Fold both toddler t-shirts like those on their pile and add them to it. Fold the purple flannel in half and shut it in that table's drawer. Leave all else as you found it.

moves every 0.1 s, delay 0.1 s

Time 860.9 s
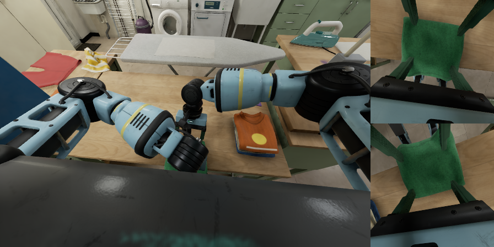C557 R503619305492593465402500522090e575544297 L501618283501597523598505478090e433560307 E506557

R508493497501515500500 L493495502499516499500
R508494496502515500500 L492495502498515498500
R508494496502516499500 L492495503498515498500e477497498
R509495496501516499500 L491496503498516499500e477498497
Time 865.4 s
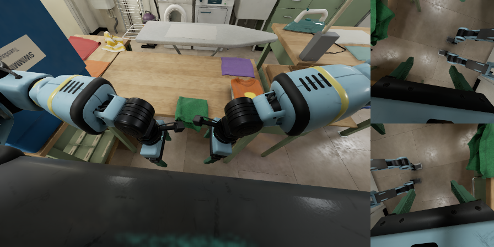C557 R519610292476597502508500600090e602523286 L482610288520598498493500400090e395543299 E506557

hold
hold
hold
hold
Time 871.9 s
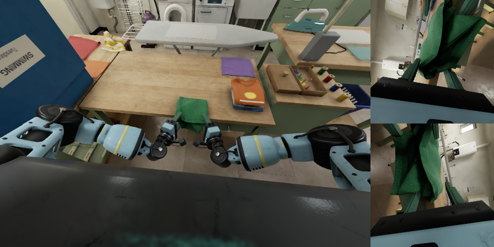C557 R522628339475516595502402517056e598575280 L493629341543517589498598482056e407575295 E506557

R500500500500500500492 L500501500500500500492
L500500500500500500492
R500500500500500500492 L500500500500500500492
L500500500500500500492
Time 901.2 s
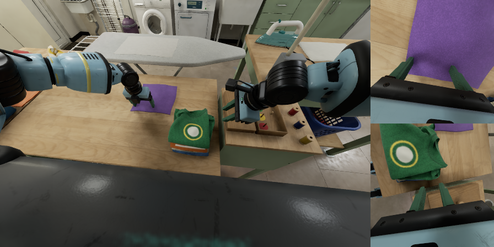C557 R537593319468590529508472596034e620521271 L443628359502599514600499493090e398537300 E506557

L494502480
L495502479498499500500
L495502478498499500500e484503490
L495502477498499500500
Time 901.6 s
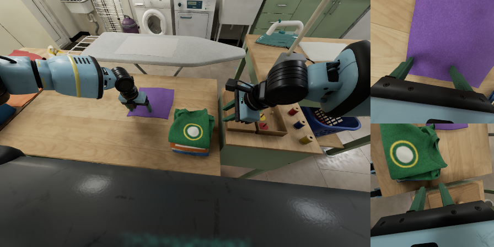C557 R537593319468590529508472596034e620521271 L440628351501599512600499494090e392536297 E506557

L495502474498499500500
L496502472498500500500
L497502471498500500500
L497502471497499500500
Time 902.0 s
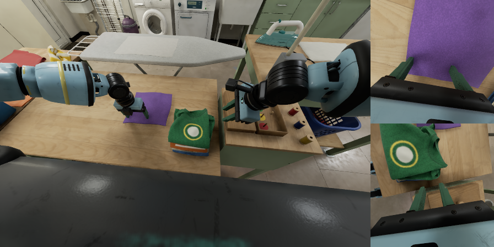C557 R537593319468590529508472596034e620521271 L438628340501600510600500495090e385536292 E506557

L497502471
L498502471498499500500
L498502471498499500500e487507488
L498502473497500500500
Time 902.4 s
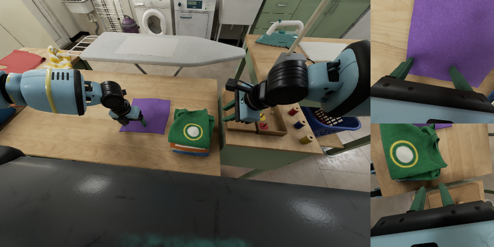C557 R537593319468590529508472596034e620521271 L437628328501600507600500496090e380536287 E506557

L497502473
L497501472
L497501471498500500500
L497501470
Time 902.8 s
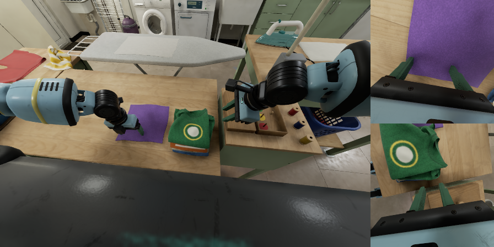C557 R537593319468590529508472596034e620521271 L436628316500600505600500496090e374539282 E506557

L497501469
L497501470499500500500
L497501473498500500500
L498501474
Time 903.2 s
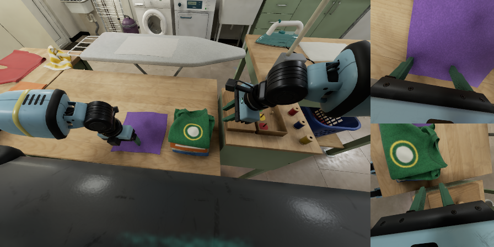C557 R537593319468590529508472596034e620521271 L435628303500600503600500496090e370540277 E506557

L498502474
L498502475499500500500
L498502477498500500500
L498502480
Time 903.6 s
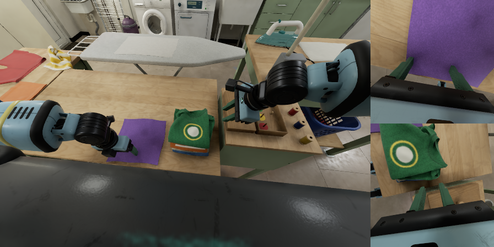C557 R537593319468590529508472596034e620521271 L434629292500600502600500496090e366542272 E506557

L498502483
L498502487499499500500
L499502492
L500502497499500500500
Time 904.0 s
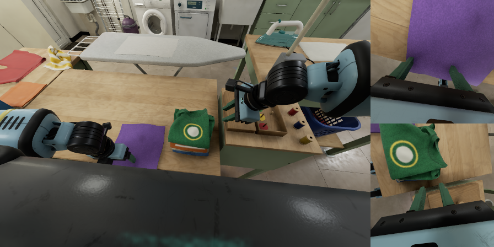C557 R537593319468590529508472596034e620521271 L433629285500600501600500497090e364543269 E506557

hold
hold
L500497500500501500492
L500491500500502500500
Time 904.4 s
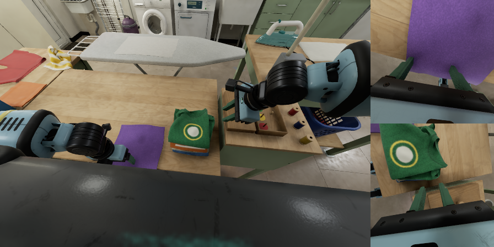C557 R537593319468590529508472596034e620521271 L433629284500600500600500497090e364543268 E506557

L500486501500503500492
L500484502500504500492
L500486502500506499492
L500489501500508499492
